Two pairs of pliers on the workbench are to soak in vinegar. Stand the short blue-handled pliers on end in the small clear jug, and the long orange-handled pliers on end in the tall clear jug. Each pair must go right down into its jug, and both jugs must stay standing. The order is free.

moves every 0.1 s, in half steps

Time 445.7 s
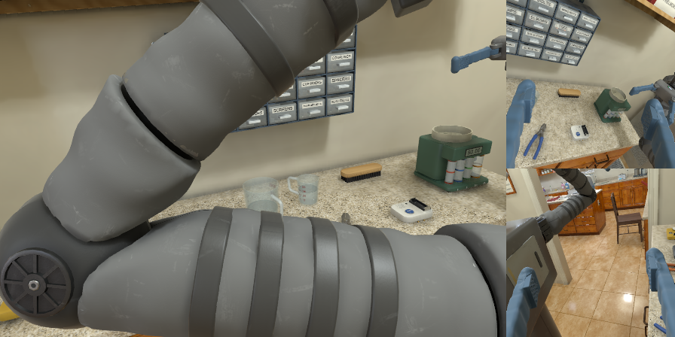C523 R614526416423514438438503578124e683594432 L544497373522524595594470485124e466534296

L500500500500500500460
L499508507497502500500
L497522519493504502500
L495544537487508503500
L492566556483510504500
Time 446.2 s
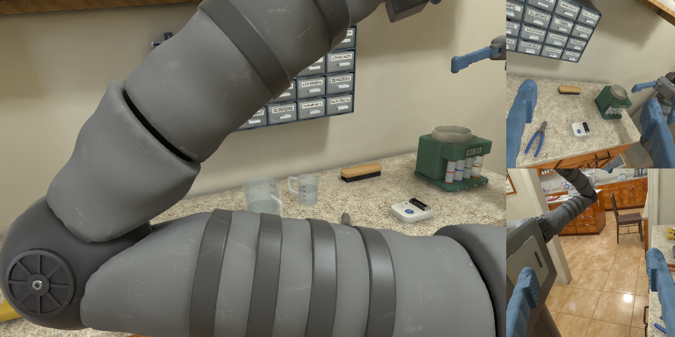C523 R614526416423514438438503578124e683594432 L543499375524527593594471484110e466536297

L491586568478512505500
L491602576476514506500
L493612577474516507500
L494620576474516510500
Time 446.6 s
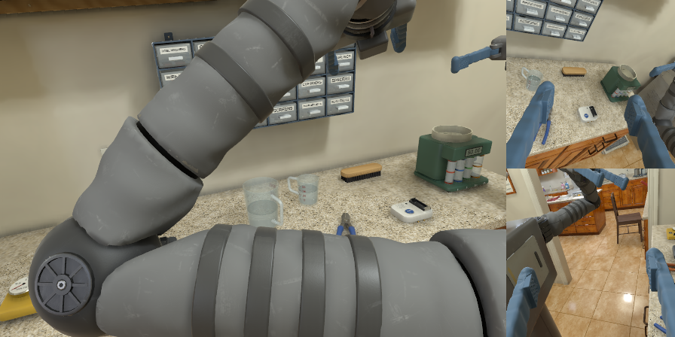C523 R614526416423514438438503578124e683594432 L542515387530539587594471480084e465543302

L497622573474514510500
L499626567477512509500
L501628561478510511500
L504632555480510512500
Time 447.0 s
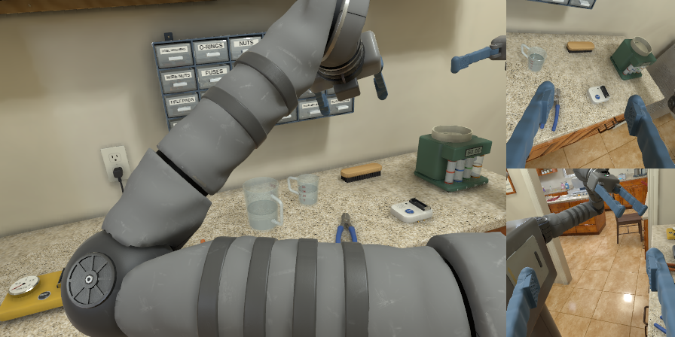C523 R614526416423514438438503578124e683594432 L542535399534553578594473477084e466551307

L507632550484508513500
L510634547486506514500
L511634543488504514500
L512636541491502514500
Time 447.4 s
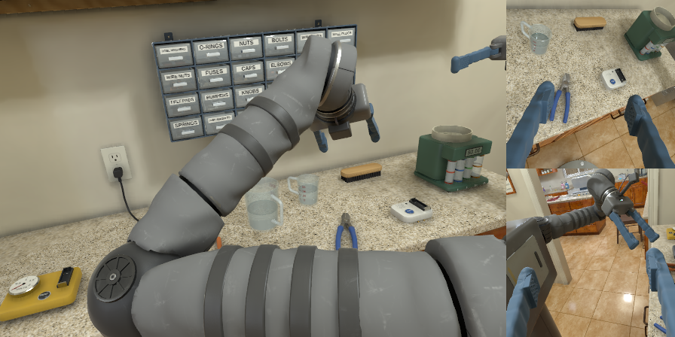C523 R614526416423514438438503578124e683594432 L543558407533562571594478475084e467558312

L514636540493502515500
L515636538496500515500
L513634537497498516500
L513634537497498516500
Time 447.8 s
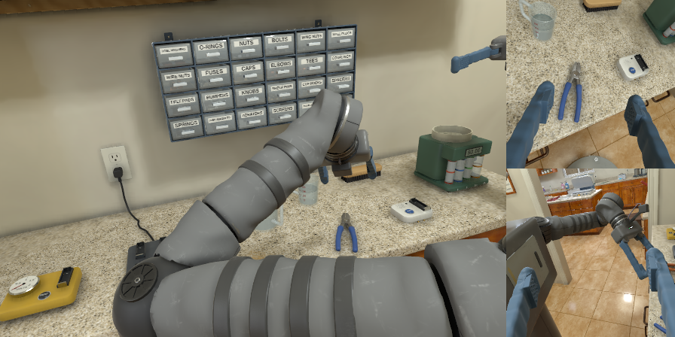C523 R614526416423514438438503578124e683594432 L545580414529567568596485475084e470567316

L512634539499498517500
L512634541500498516500
L511626540500496516500
L511614537501496514500
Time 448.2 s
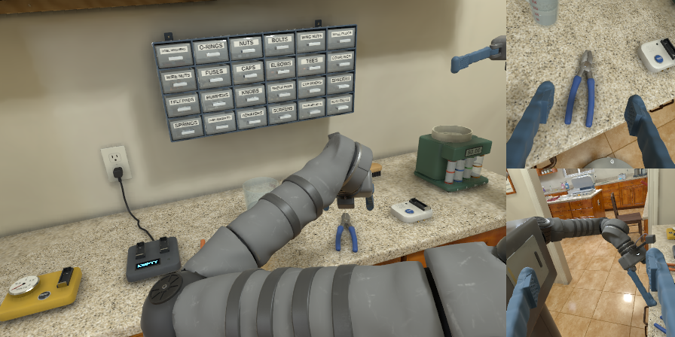C523 R614526416423514438438503578124e683594432 L547600420523570568597492476084e474577321

L507592535501498511500
L507570526501498508500
L503544518
L502522510502498504500
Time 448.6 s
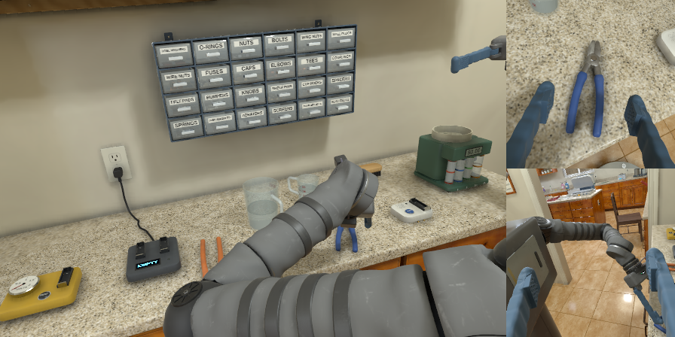C523 R614526416423514438438503578124e683594432 L549616425517571569597499477084e477584324

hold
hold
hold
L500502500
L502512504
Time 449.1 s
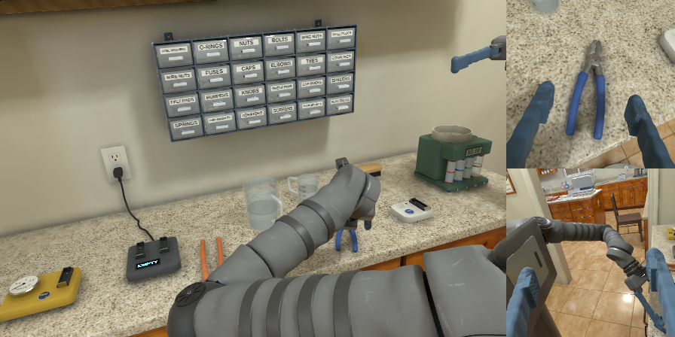C523 R614526416423514438438503578124e683594432 L549617426516570569597500477084e478584324

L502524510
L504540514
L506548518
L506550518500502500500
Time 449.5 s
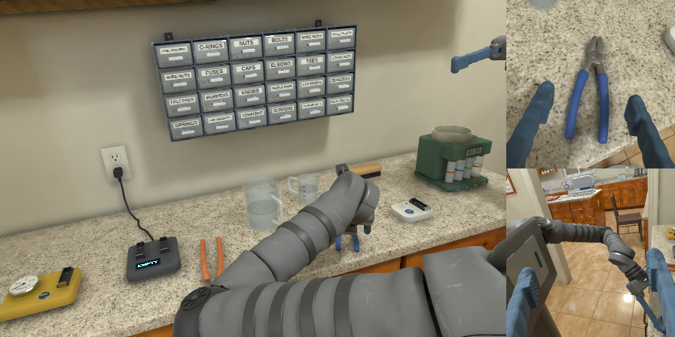C523 R614526416423514438438503578124e683594432 L549622428516571569597500477084e480587325

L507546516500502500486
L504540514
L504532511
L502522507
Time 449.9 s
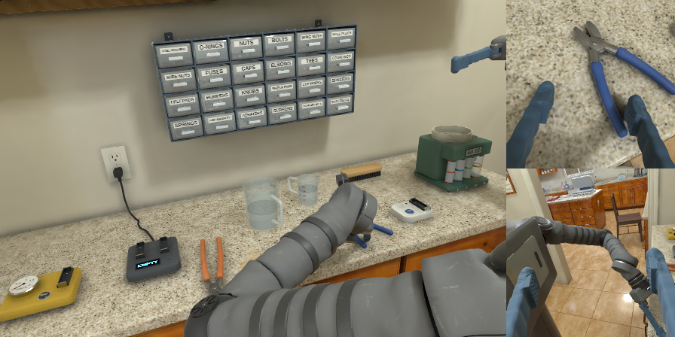C523 R614526416423514438438503578124e683594432 L550629430517571569597500476082e482591325

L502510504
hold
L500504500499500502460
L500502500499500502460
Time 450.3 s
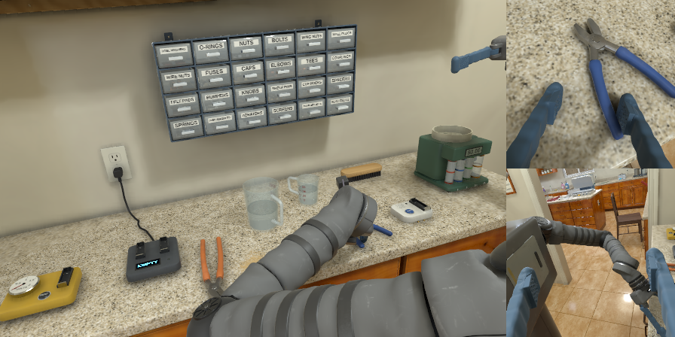C523 R614526416423514438438503578124e683594432 L551630431517571569597500476054e482592325

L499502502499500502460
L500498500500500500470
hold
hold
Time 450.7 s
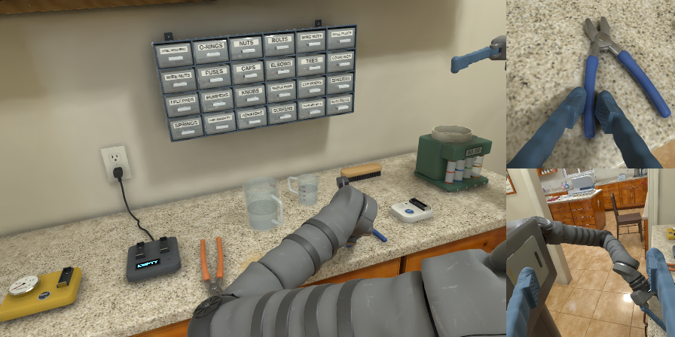C523 R614526416423514438438503578124e683594432 L551630431517571568597500476012e482592326

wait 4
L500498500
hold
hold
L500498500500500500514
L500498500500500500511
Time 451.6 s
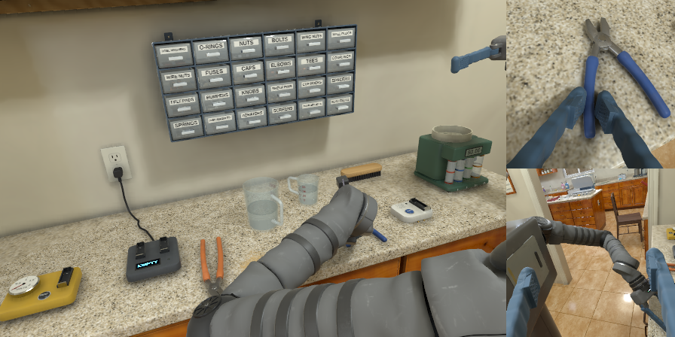C523 R614526416423514438438503578124e683594432 L550630431516571568597500477012e482592326

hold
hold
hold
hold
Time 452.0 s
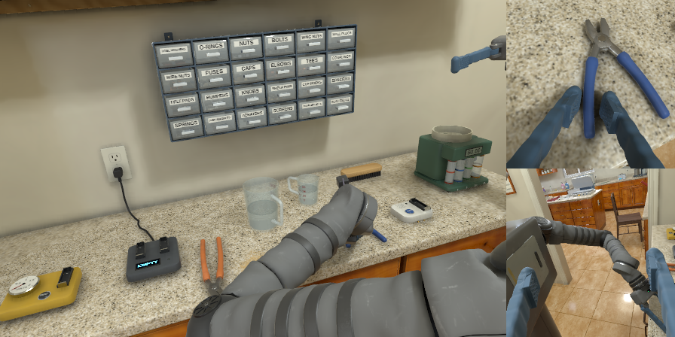C523 R614526416423514438438503578124e683594432 L551630431516571568597500476023e482592326

L500492500500500500540
L500474500500500500540
L503456500497494500540e492462525
L510446501492482501540e491428555
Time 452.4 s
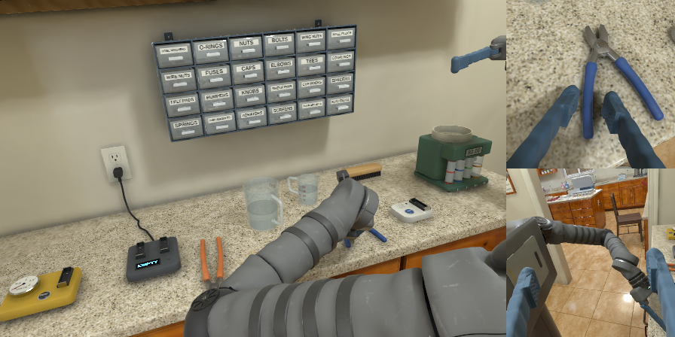C523 R614526416423514438438503578124e683594432 L551626431515571568598500478039e482590327

L523450498486470501540e500390588
L534456497482462500540e514370611
L538468495480458502540e533380613
L539476496482460500534e548400605
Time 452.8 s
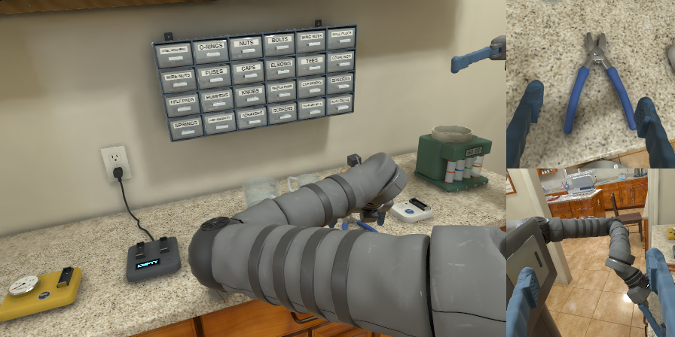C523 R614526416423514438438503578124e683594432 L556619430502578563600499499112e483572342

L535484495483466502500e551422586
L528488497487474503500e543438564
L521492497492484501500e529458543
hold
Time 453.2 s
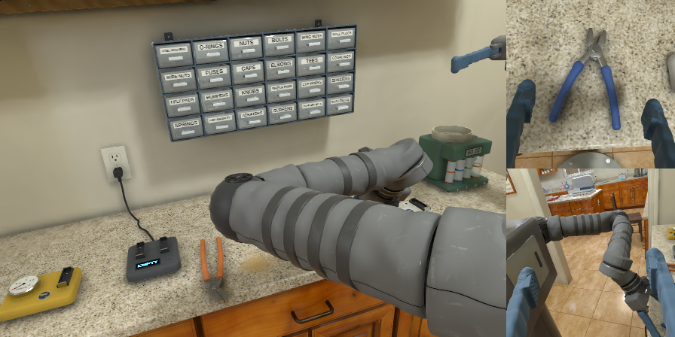C523 R614526416423514438438503578124e683594432 L560617430493581558599500513123e490560355

hold
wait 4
L499502502
hold
hold
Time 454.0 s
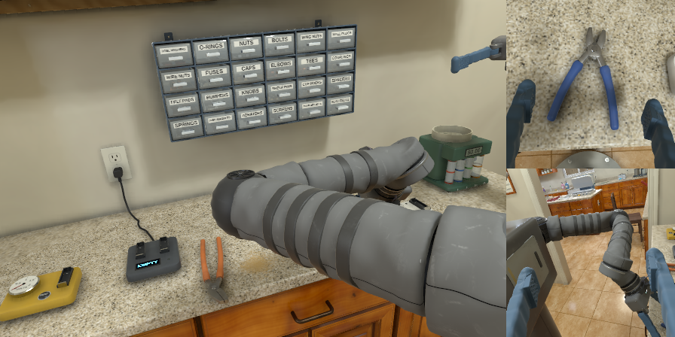C523 R614526416423514438438503578124e683594432 L561617430492582557599500514123e491560356

hold
L500514503e502492504
L499526507e505486507
L498542512e508486509
L497548516e509490510
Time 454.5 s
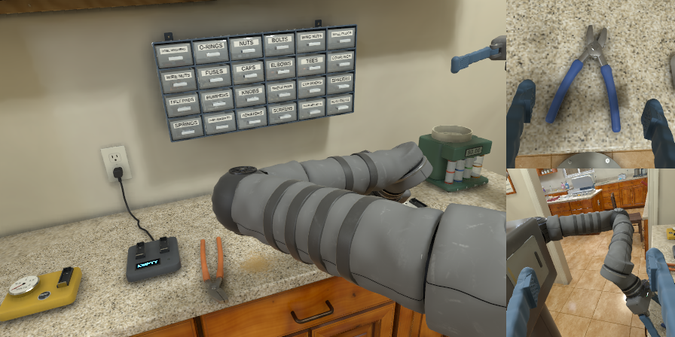C523 R614526416423514438438503578124e683594432 L561620431492582557599500514123e492558356

L497552516e511490512
L497548516500500500486e513490513
L497540513e509496510
L497532510e508506506
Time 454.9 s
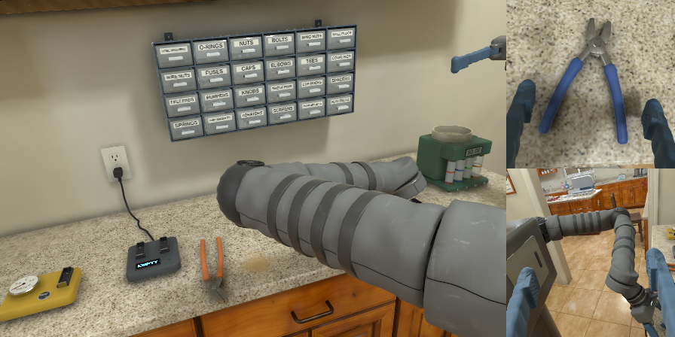C523 R614526416423514438438503578124e683594432 L560628433492582557599500514123e493556358

L498520506e503510503
L500512503
hold
L500500500500500500460
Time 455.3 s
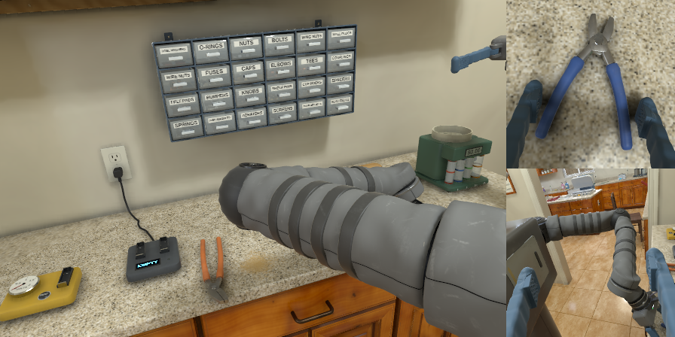C523 R614526416423514438438503578124e683594432 L560631434492582557599500514109e494558358

L500500500500500500460
L500500500500500500460
L500500500500500500460
L500500500500500500460
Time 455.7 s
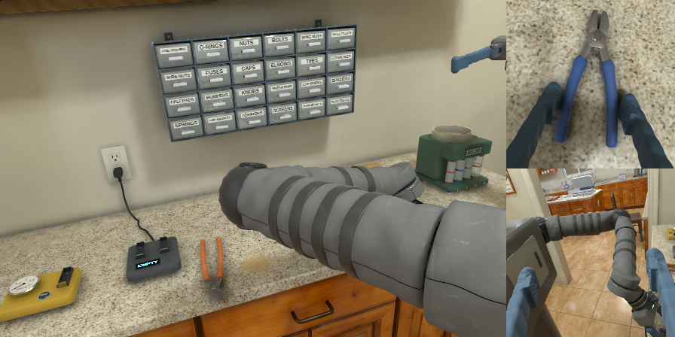C523 R614526416423514438438503578124e683594432 L560631434492582557599500514069e494558359

L500500500500500500490
L500500500500500500460
L500500500500500500460
L500500500500500500490
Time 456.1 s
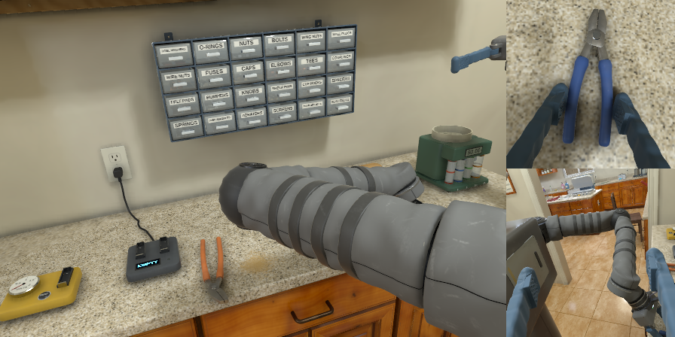C523 R614526416423514438438503578124e683594432 L560631434492582557599500514054e494558359

L500500500500500500490
L500500500500500500490
hold
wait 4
L496498502496504505500
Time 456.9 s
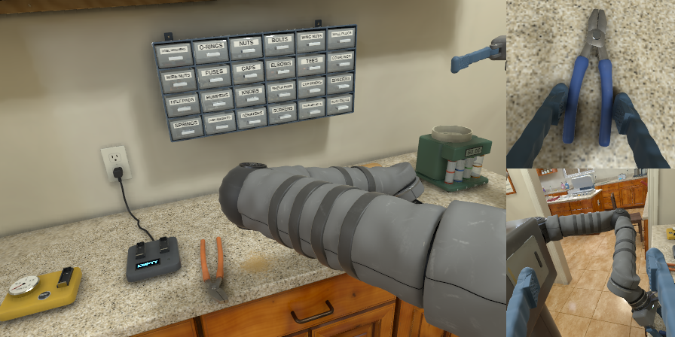C523 R614526416423514438438503578124e683594432 L560631434492582557599500514053e494558359

L492496501494508511500
L485492503489514517500
L479486503486520523500
L474482507485524527500
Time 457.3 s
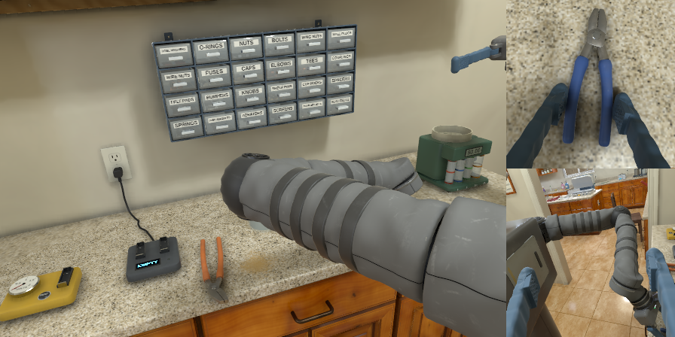C523 R614526416423514438438503578124e683594432 L558630434489584553599508507053e495553360

L472478508484528531500
L472476508483530533500
L474476510482532534500
L473476511482530534500
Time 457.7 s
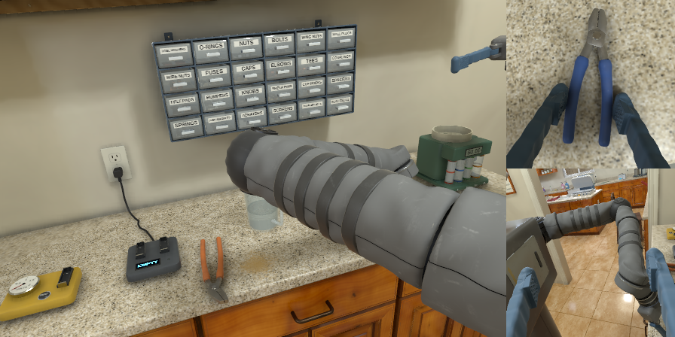C523 R614526416423514438438503578124e683594432 L554627436482586547596526489053e498544362

L474476512482530534500
L474476515485530534500
L474476515485532534500
L475476518485532534500
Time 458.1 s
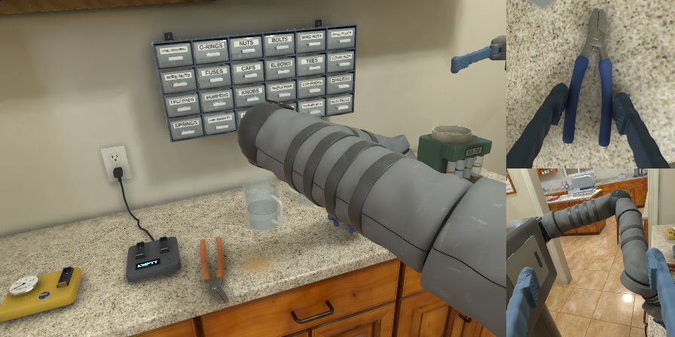C523 R614526416423514438438503578124e683594432 L549623438473586543585542469053e503535365

L476474519486532535500
L479474519486530535500
L481472520486530535500
L482466522486530535500
